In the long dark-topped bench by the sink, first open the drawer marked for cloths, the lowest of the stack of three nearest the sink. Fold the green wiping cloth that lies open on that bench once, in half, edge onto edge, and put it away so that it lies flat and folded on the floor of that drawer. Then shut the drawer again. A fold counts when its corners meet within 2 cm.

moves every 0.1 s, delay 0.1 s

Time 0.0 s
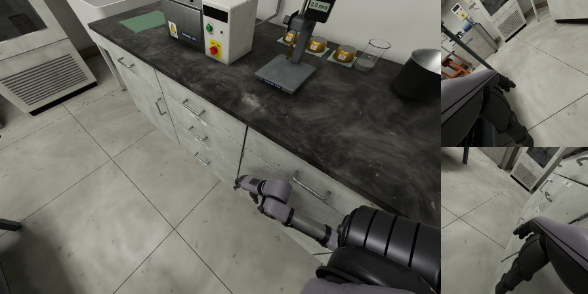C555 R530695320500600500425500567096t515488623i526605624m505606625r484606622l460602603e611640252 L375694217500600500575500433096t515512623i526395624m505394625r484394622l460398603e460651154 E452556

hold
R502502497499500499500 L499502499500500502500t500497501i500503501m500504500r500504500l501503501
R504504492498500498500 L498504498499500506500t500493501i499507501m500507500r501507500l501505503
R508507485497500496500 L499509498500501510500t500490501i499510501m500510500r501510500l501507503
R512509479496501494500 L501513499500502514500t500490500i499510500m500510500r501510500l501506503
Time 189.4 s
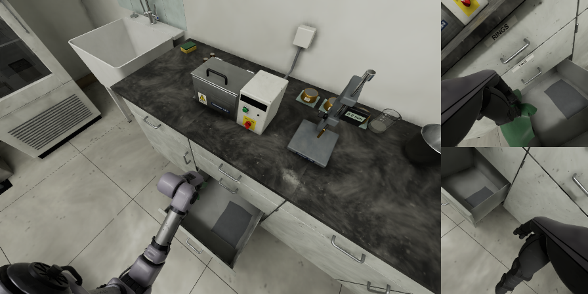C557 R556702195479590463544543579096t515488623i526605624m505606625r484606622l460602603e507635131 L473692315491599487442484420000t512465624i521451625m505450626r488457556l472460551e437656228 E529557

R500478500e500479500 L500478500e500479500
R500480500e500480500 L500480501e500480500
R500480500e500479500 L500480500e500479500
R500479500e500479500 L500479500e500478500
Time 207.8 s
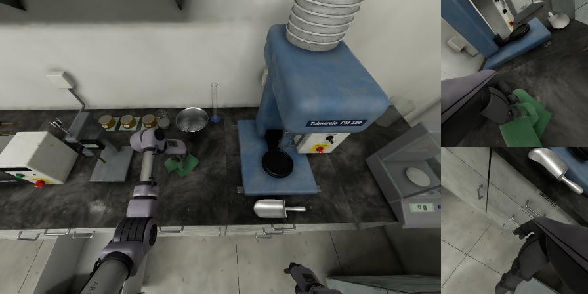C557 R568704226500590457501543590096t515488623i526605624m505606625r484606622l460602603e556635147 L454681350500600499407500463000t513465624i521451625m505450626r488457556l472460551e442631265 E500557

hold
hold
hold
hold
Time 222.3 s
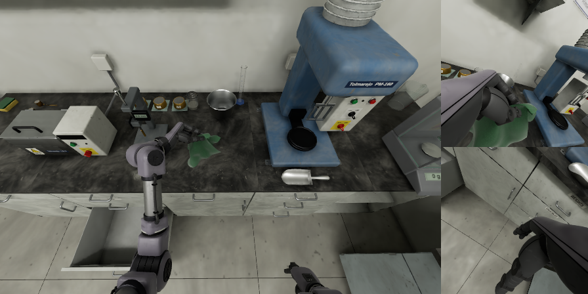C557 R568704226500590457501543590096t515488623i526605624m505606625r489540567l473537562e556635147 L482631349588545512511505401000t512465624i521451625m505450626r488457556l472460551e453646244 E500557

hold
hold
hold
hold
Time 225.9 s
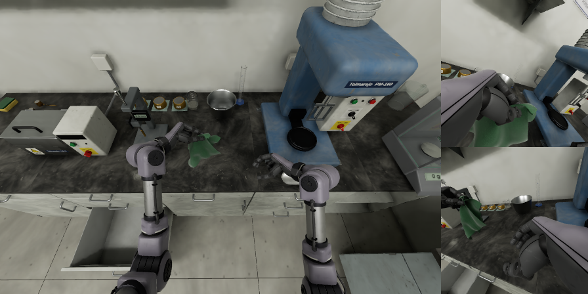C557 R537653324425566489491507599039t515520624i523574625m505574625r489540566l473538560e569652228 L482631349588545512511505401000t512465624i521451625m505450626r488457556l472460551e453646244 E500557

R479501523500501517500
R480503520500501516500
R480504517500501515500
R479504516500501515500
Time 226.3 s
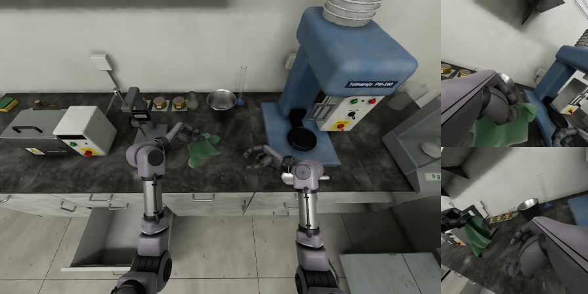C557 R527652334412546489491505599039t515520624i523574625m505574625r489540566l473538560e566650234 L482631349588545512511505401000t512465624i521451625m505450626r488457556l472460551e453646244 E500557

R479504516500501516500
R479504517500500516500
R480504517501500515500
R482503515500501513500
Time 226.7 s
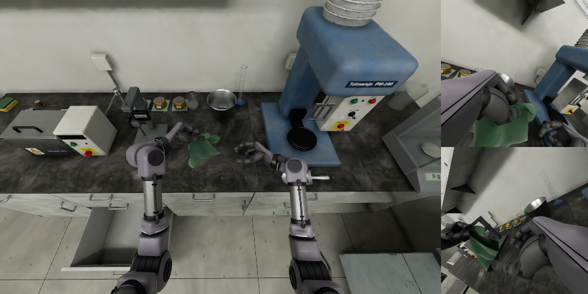C557 R519653340404527489490503599039t515520624i523574625m505574625r489540566l473538560e562649239 L482631349588545512511505401000t512465624i521451625m505450626r488457556l472460551e453646244 E500557

R485502512500501511500
R492502506
R497501503500500502500
R500500500
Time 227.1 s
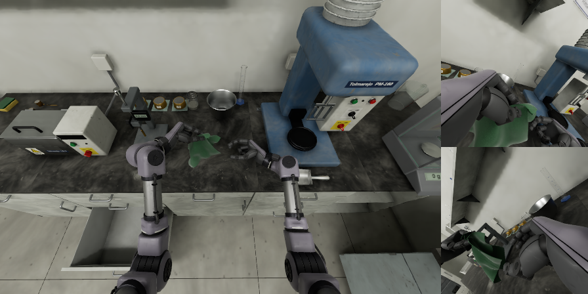C557 R513654345401512490490501599039t515520624i523574625m505574625r489540566l473538560e559647243 L482631349588545512511505401000t512465624i521451625m505450626r488457556l472460551e453646244 E500557

hold
R499500499t500502500i500498500m500499500
R492501499t500501500i500499500
R484502499t500510498i500495499m500496499r500500499l500500499
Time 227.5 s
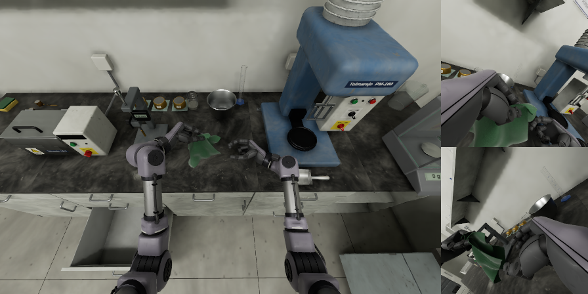C557 R513654345401512490490501599038t515521624i523573625m505573625r489540566l473538560e559647243 L482631349588545512511505401000t512465624i521451625m505450626r488457556l472460551e453646244 E500557

R479502499t500501500i500498500m500499500r500500501
R478502499t500501500
R479502499t501510498i500494499m500495499r500500499l500500499
R479502499t500499500i500499500m500499500r500500499l500500501
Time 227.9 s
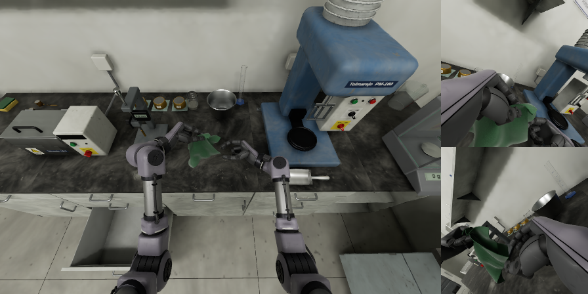C557 R504654344401512490490501599032t515524624i523570625m505572625r489540566l473538559e553647243 L482631349588545512511505401000t512465624i521451625m505450626r488457556l472460551e453646244 E500557

R480502499t500501500i500499500m500499500l500500501
R481501499t499494502i500503501m500501501r500500501
R489501499
hold
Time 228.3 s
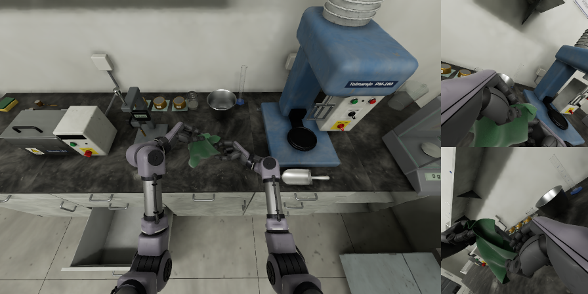C557 R496655344401512490490501599030t515525624i522569625m505570625r489540566l473538560e546647243 L482631349588545512511505401000t512465624i521451625m505450626r488457556l472460551e453646244 E500557

hold
hold
hold
hold
hold
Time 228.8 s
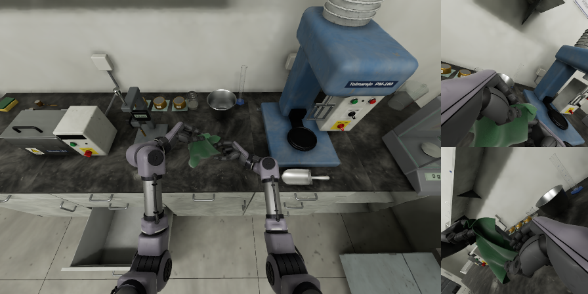C557 R496655344401512490490501599031t515523625i523570626m505570625r489540566l473538560e546647242 L482631349588545512511505401000t512465624i521451625m505450626r488457556l472460551e453646244 E500557

Rt500505500i500497500m500498500
Rt500508500i499494500m500495500
Ri499494500
Rt500506499i499494499m500495500
Rt500506499i499494499m500495500
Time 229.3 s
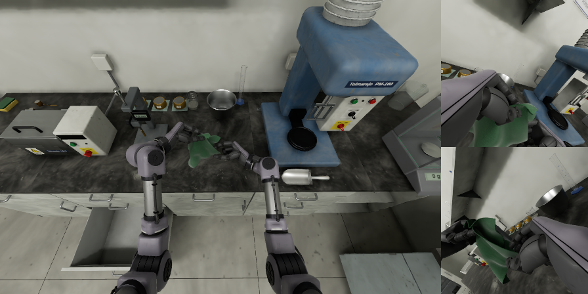C557 R496655344401512490490501599019t515531625i522564626m505565625r489540566l473538560e546647242 L482631349588545512511505401000t512465624i521451625m505450626r488457556l472460551e453646244 E500557

Rt500505500i499494500m500495500
Rm500495500
Rt500504500i500496500m500495500
Rt500505500i499494500m500495500
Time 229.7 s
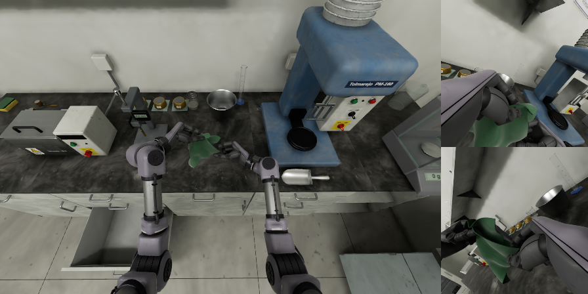C557 R496655344401512490490501599007t515536625i521557626m505559625r489540566l473538560e546647242 L482631349588545512511505401000t512465624i521451625m505450626r488457556l472460551e453646244 E500557

Rt500505500m500495500
Rt500505500i499494500m500495500
Rt500507500i499493499m500494500
Rt500508499m500494499
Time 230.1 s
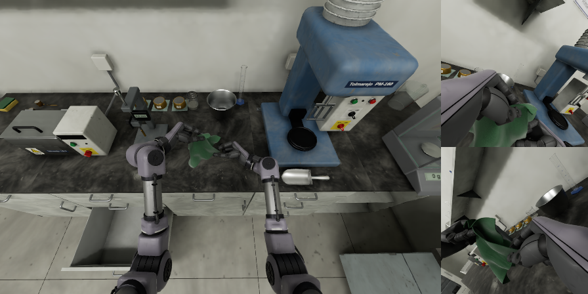C557 R496655344401512490490501599000t515539626i521553626m505554626r489540566l473538560e546647242 L482631349588545512511505401000t512465624i521451625m505450626r488457556l472460551e453646244 E500557

Rt500505499i500496499
Rt503525491i499488495m500488494r500500498l500500499
Rt506541480i498480491m500481489r500500497l500500497
Rt508550470i498474486m500477484r500500497
Rt508548471r500500497l500500497
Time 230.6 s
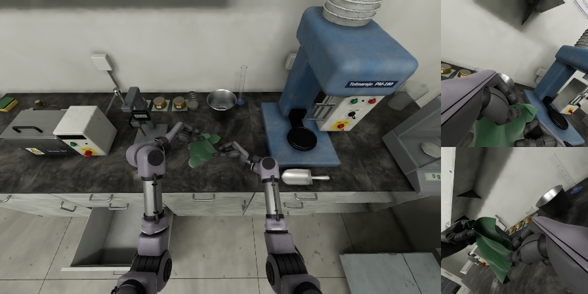C557 R496655344401512490490501599000t514541626i521551626m505551626r489540564l473538558e546647242 L482631349588545512511505401000t512465624i521451625m505450626r488457556l472460551e453646244 E500557

Ri498475487r500500497l500500498
Rr500500497l500500498
Rr500500497l500500498
Rm500479486r500501497l500501498
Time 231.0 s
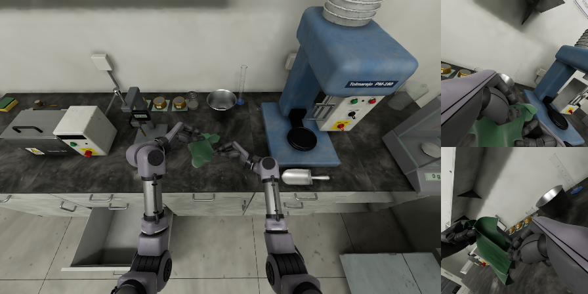C557 R496655344401512490490501599000t514542625i521549625m505551626r489540561l473538555e546647242 L482631349588545512511505401000t512465624i521451625m505450626r488457556l472460551e453646244 E500557

Rl500501498
Rr500501498l500501498
Rr500501498l500501498
hold
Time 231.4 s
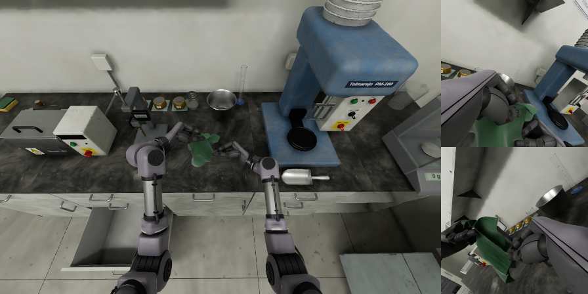C557 R496655344401512490490501599000t514542625i521549625m505551626r488541557l473539552e546647242 L482631349588545512511505401000t512465624i521451625m505450626r488457556l472460551e453646244 E500557

Rr500501499l500501499
hold
Rr500501500
hold
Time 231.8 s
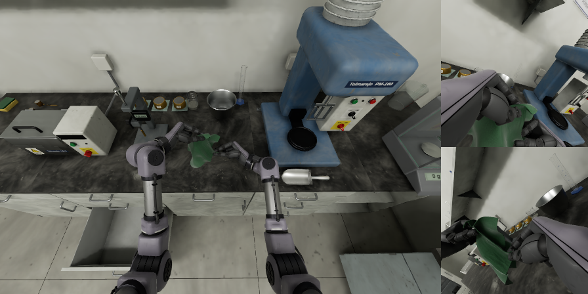C557 R496655344401512490490501599000t514542625i521549625m505551626r488542556l472540551e546647242 L482631349588545512511505401000t512465624i521451625m505450626r488457556l472460551e453646244 E500557

hold
hold
hold
hold
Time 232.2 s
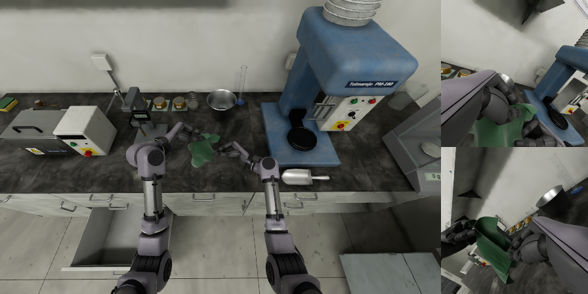C557 R496655344401512490490501599000t514542625i521549625m505551626r488543556l472540551e546647242 L482631349588545512511505401000t512465624i521451625m505450626r488457556l472460551e453646244 E500557

hold
hold
hold
hold
hold
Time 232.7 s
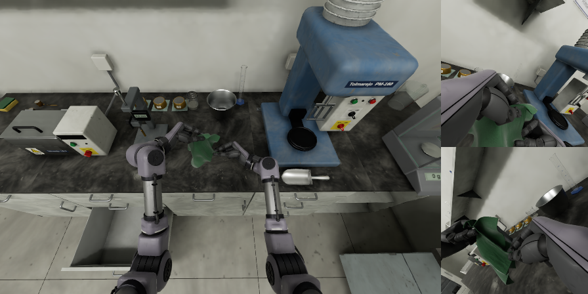C557 R496655344401512490490501599000t514542625i521549625m505551626r488543556l472540551e546647242 L482631349588545512511505401000t512465624i521451625m505450626r488457556l472460551e453646244 E500557

Lt508459478i498521489m500519487r500500501
Lt505479491i500504497m500503495r500501504l500501503
Lt503507500i502481501m500481500r500501505l500501506
Lt502521501i502474501m500474500r500503507l501502508
Lt502525501i502477499m500475500r500502507
Lt500515500i501486499m500488500
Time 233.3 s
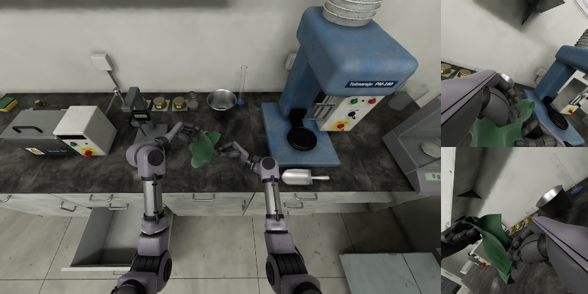C557 R496655344401512490490501599000t514542625i521549625m505551626r488543556l472540551e546647242 L482631349588545512511505401021t515470624i522435626m505434626r489459561l473462557e453646244 E500557

Lt500504500i500495500m500497500
Li500499500
Lt500499500
hold
